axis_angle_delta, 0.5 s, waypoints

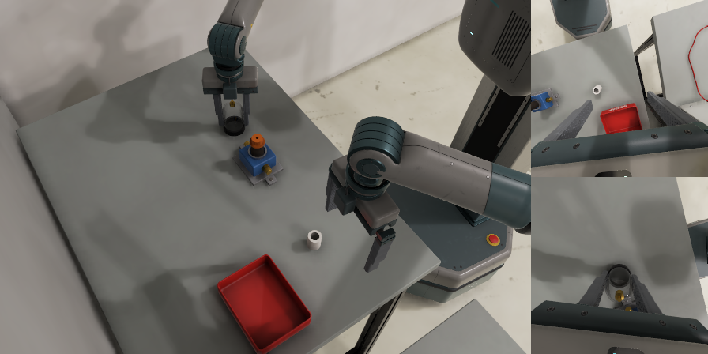R 716 -215 34, 0 0 -100, -91 42 0, 54. L 688 278 212, 0 0 -100, 0 100 0, 128. Camera 1019 608 1041, -24 -51 -82, -90 44 0

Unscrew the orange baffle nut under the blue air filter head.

right position: -0.1 0.0 0.7; rotation: 0.00 0.02 -1.00 6.5; gripper: 6.8
left position: 0.0 0.0 0.0
